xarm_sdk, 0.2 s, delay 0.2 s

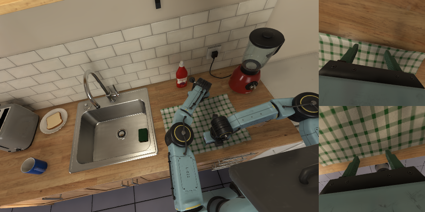R 353 36 974, 1 0 -100, 0 -100 0, 76. L 632 41 973, 26 2 -97, 0 -100 -2, 76. Camera 145 257 1773, 53 1 -85, -18 -98 -13
right.set_servo_cartesian([352.7, 36.4, 974.2, -180.0, -0.4, -0.1])
right.set_gripper_position(588)
left.set_servo_cartesian([632.4, 41.2, 972.8, -179.1, -15.1, 0.0])
left.set_gripper_position(586)

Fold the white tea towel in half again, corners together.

right.set_servo_cartesian([350.4, 34.2, 945.4, -179.9, -0.3, -0.2])
left.set_servo_cartesian([632.5, 41.6, 945.8, -179.1, -15.1, 0.1])
